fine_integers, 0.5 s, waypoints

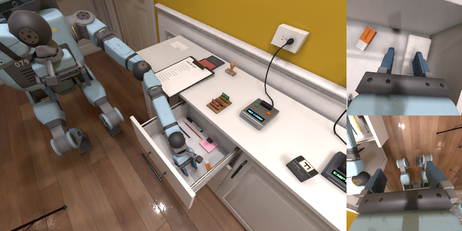R 587 65 484, 0 0 -100, 0 -100 0, 94. L 911 314 51, 57 0 -82, 0 -100 0, 46. Camera 1096 89 818, -50 37 -78, 61 79 -2
58688,6529,48447,31409,-35,-6,9400,91105,31435,5139,29938,17,9432,4574

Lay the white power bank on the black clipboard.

58643,6518,48493,31413,-32,-1,9400,91087,31266,4752,29958,22,9439,4574
